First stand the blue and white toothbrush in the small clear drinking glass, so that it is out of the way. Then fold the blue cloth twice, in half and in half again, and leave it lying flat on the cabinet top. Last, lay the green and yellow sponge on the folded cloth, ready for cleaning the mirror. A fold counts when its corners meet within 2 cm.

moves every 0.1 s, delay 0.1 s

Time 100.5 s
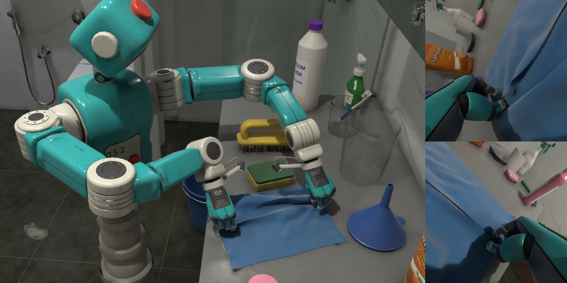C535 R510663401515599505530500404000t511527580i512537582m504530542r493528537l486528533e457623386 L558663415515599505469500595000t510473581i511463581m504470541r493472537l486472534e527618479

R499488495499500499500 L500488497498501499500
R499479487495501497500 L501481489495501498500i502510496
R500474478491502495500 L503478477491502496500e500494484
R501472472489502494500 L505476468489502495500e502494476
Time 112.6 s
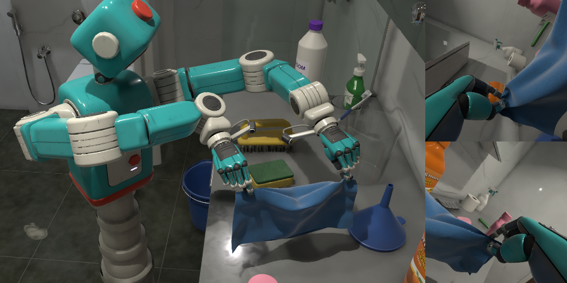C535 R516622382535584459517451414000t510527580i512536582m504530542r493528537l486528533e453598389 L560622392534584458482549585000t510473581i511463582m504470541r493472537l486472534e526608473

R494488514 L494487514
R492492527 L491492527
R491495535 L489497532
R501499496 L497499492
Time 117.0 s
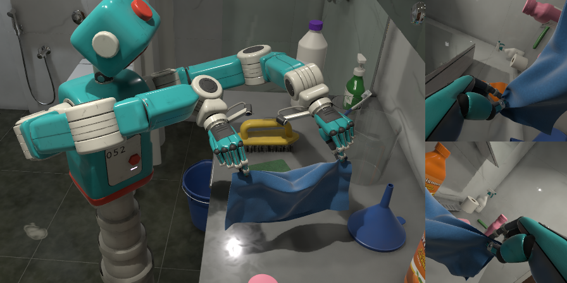C535 R514616388535584459517451414000t509527580i512536582m504530542r493528537l486528533e453594391 L558615398534584458482549585000t510473581i511463582m504470541r493472537l486472534e525607477

hold
hold
hold
hold
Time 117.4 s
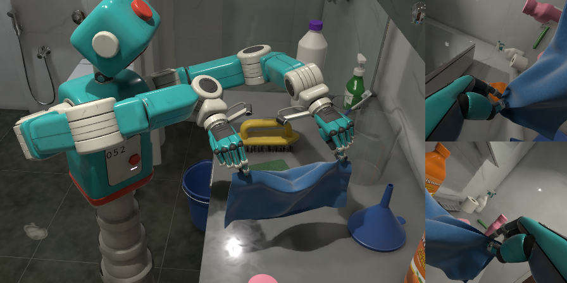C535 R514616388535584459517451414000t509527580i512536582m504530542r493528537l486528533e453594391 L558615398534584458482549585000t510473581i511463582m504470541r493472537l486472534e525607477

hold
hold
hold
hold
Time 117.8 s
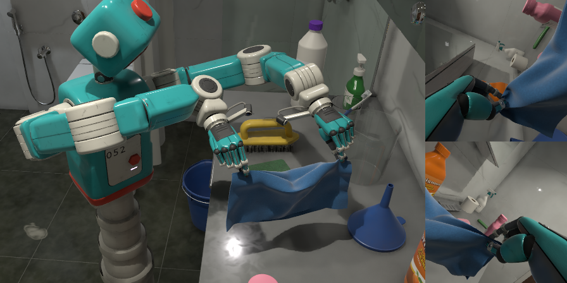C535 R514616388535584459517451414000t509527580i512536582m504530542r493528537l486528533e453594391 L558615398534584458482549585000t510473581i511463582m504470541r493472537l486472534e525607477

hold
hold
hold
hold
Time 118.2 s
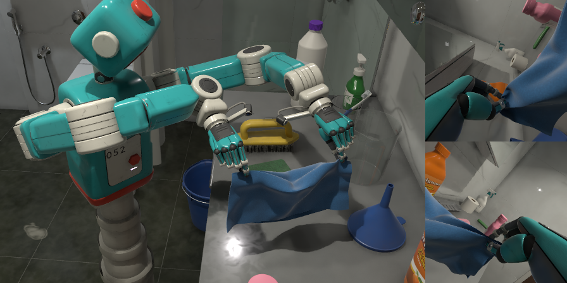C535 R514616388535584459517451414000t509527580i512536582m504530542r493528537l486528533e453594391 L558615398534584458482549585000t510473581i511463582m504470541r493472537l486472534e525607477

hold
hold
hold
hold
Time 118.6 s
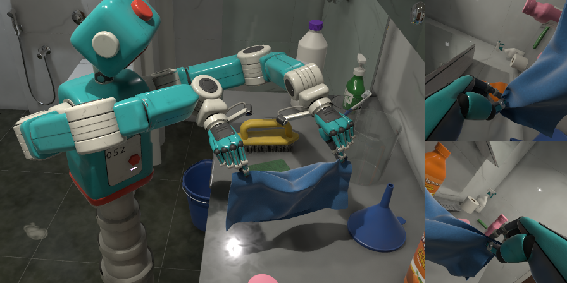C535 R514616388535584459517451414000t509527580i512536582m504530542r493528537l486528533e453594391 L558615398534584458482549585000t510473581i511463582m504470541r493472537l486472534e525607477

hold
hold
hold
R499504493 L501505492
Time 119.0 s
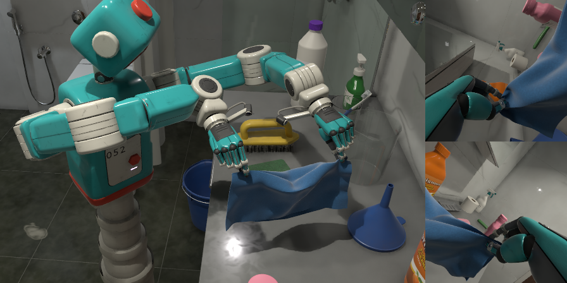C535 R514616388535584459517451414000t509527580i512536582m504530542r493528537l486528533e453594391 L558615398534584458482549585000t510473581i511463582m504470541r493472537l486472534e525607477

R500509485 L504510482
R500511479 L506513476e501500473
R500511477 L507512476e500501471
R500511477 L507512478e499504471
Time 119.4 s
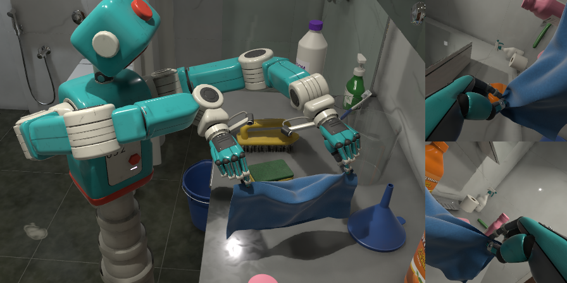C535 R515619383535584459517451414000t509527580i512536582m504530542r493528537l486528533e452596389 L560619391533585458482549585000t510473581i511463582m504470541r493472537l486472534e526607470

R500511478 L506512478
R500512478 L505512478
R501513478 L505512478500500500500
R500514484501500500500 L503515484501500500500
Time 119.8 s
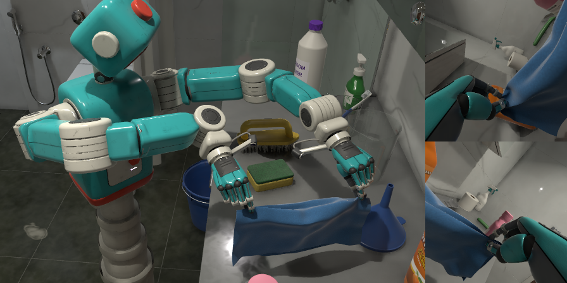C535 R516624373535584459517451414000t509527580i512536582m504530542r493528537l486528533e450600385 L564624382533584458482549585000t510473581i511463582m504470541r493472537l486472534e525609459

R498514494502500500500 L500517493503500501500
R495514512505499501500 L496516511506500501500
R492514527508500501500 L492516527508500501500
R491514535509500502500 L491516535508500501500
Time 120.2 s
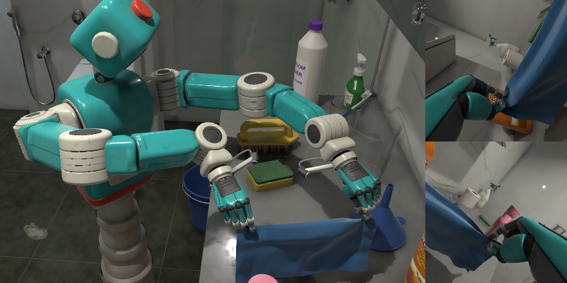C535 R516631370534586462517454413000t509527580i512536582m504530542r493528537l486528533e450603383 L566631378532587462481545587000t510473581i511463582m504470541r493472537l486472534e524613453

R492516536509500502500 L490517535508500502500
R493518532508500501500 L491519533508500502500
R494521528507500501500 L491522530507500501500e502503523
R493525525506500501500e510518504 L491525527506500501500e500504522
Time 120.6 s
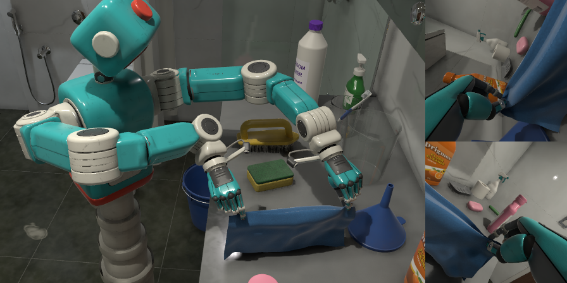C535 R513638385532591473518466408000t509527580i512536582m504530542r493528537l486528533e453605385 L563639393530591473480534592000t510473581i511463582m504470541r493472537l486472534e527613468

R493527524505500501500e510526503 L491527525505500501500e500507519
R493529523504500501500e509532503 L491529523505500501500e500510516
R493529522504500501500e508530505 L492529522504500501500e499509514
R494524518503500501500 L494524520503500501500
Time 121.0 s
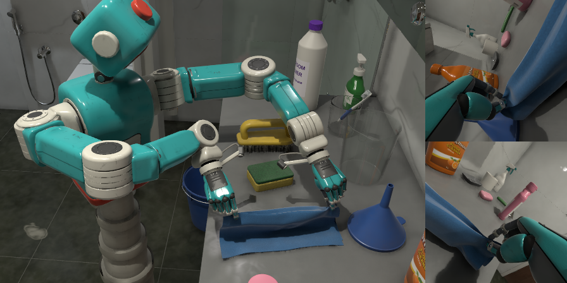C535 R511650396531593480519473406000t509527580i512536582m504530542r493528537l486528533e457614386 L560651404529594480480527594000t510473581i511463582m504470541r493472537l486472534e527615477

R495519515502500500500 L495518517502500500500
R496515512 L495514513
R496511510501500500500e504513506 L495512510501500500500
R497506506 L497507505
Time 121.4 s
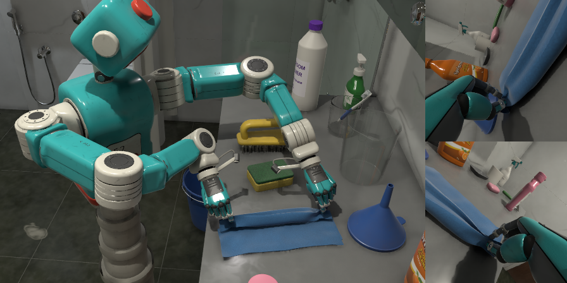C535 R510659402530594483519476405000t509527580i512536582m504530542r493528537l486528533e459621389 L559660411528594482480524595000t510473581i511463582m504470541r493472537l486472534e526618482

L497502502
hold
hold
hold
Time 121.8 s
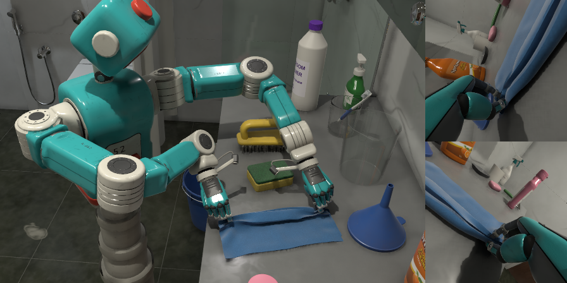C535 R509660404530594483519477405000t509527580i512536582m504530542r493528537l486528533e460624390 L559662413528594483480523595000t510473581i511463582m504470541r493472537l486472534e526619483

hold
Rt502507498i500492497l500500501 L498500500t501492497i501509497
Rt501499500i499500499m500499503r500500501 Lt500501500i500500499m500500501r500500501l501501502
Rt501489502i498510501m500500504r500499504l500499503 Lt500512501i500491501m500500504r500501504l501501505
Rt501486501i499513501m500498505l501498505 Lt500515501i499487501m500501505r500502505
Rt500487501i499512501m500500505 Lt500516501r500501504l500501503
Rr500500501 Lt500511500m500500502r500501503
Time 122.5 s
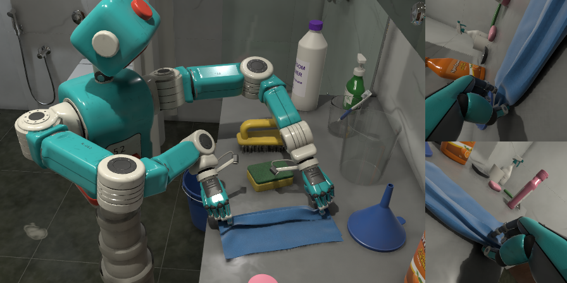C535 R509660404530594483519477405011t510516582i510546582m505528546r493527540l486526537e460624390 L559662412528594483480523595011t510483582i510453583m504471546r493473542l486474538e526619483

Rt500497500i500502500r500500501l500500501 Lm500500503l500500501
Rr500500501 Lr500500501l500500501
R498494501r500500501 L498494502
R498484503r500500501 L498484503t500504501
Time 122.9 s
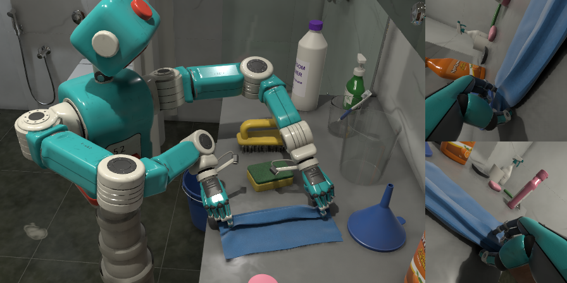C535 R509660404530594483519477405018t510512582i510550583m505529549r493527542l486526539e460624390 L559661412528594483480523595019t510489581i510450583m504471549r493474544l486474539e526619483

R498480501501498501500 L498480501501503500500t500500501i500502500
R498485495502494502500 L499484495503507500500t501491500i501507499m500500499r500500499l500500499
R499493488504490503500 L500492489505512499500t500497500i500501500m500500501r500500499l500500499
R500498484505487503500 L501498486506515499500t500499500i500498500m500500501r500499500l501500500
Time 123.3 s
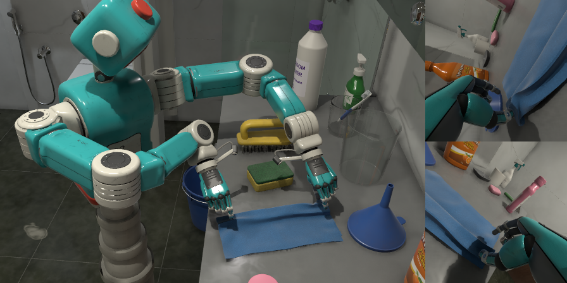C535 R509654403529595487525479405018t510511582i510550583m505529549r493527542l486526539e459620388 L559655412527595484486520597015t510487582i510453582m504471548r493474543l486474539e526617483

R501500482505486504500 L501500484507516499500m500500501r500500501l500500501
R501501482505485505500 L501500484507517499500
R500501482506485505500 L501500483507517499500
R500501482506486504500 L501499482507517499500
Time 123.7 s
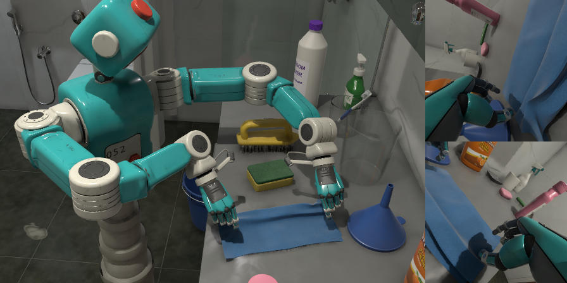C535 R510654396524597500545489412018t510511582i510550583m505529549r493527542l486526539e452618381 L561655405524596488510510599018t510488582i510450583m504471549r494474544l486474540e527617473

R500502482505487504500 L500499484506515499500
R499502484505488503500 L500499487505513499500
R499501488504491502500 L499499491504510500500
R499500493502495501500 L498499495503507500500
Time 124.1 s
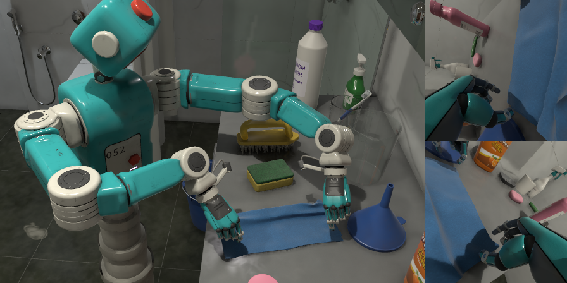C535 R511655389518598511561498421018t510511582i510550583m505529549r493527542l486526539e445619375 L562656398523597491531502595018t510488582i510450583m504471549r494474544l486474540e526619459

R499500497501497501500 L497499499
L497499501500501499500
hold
hold
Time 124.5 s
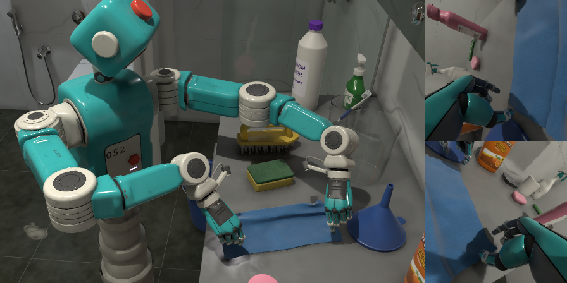C535 R511655387516598514564500423018t510511582i510550583m505529549r493527542l486526539e444619375 L562656397522597491535500594018t510488582i510450583m504471549r494474544l486474540e524619452

hold
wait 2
L495499503
L494499503
L495499502500500500500
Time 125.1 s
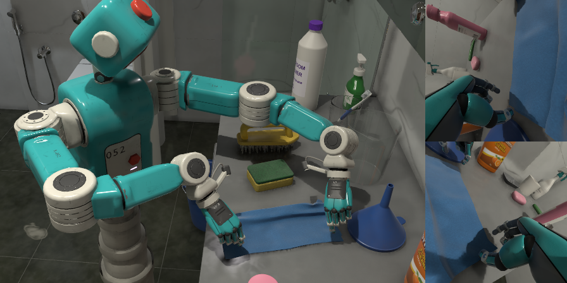C535 R511655387516598514564500423018t510511582i510550583m505529549r493527542l486526539e444619375 L562656397523597491535500594018t510488582i510450583m504471549r494474544l486474540e525619453

hold
hold
R497502500 L496502502500498497500
R497505501 L496505503499496494500
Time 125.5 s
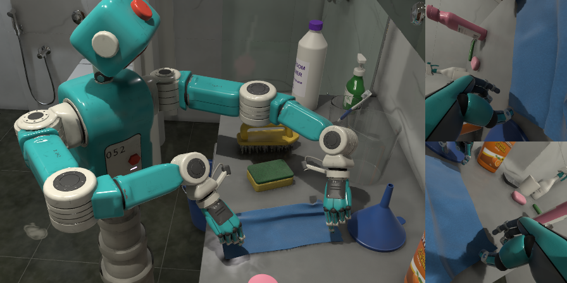C535 R511655387516598513564500423018t510511582i510550583m505529549r493527542l486526539e444619375 L562656397523597491535500594018t510488582i510450583m504471549r494474544l486474540e525619453

R498507501 L495507504497495492500
R498508500 L495508503497495492500
R498509499 L495508502498496494500
R498509499 L496508501499498497500e500499500
